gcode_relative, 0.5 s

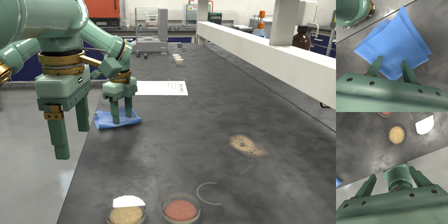R 442 -73 135, 0 0 -100, -17 -99 0, 90. L 507 293 15, 1 0 -100, 60 80 0, 52. Camera 558 -521 363, 11 92 -38, 99 -11 1

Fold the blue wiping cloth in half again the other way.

T2 G91 G1 X-32.1 Y-6.3 Z1.1 A-0.1 B0.1 C39.8 S51.9
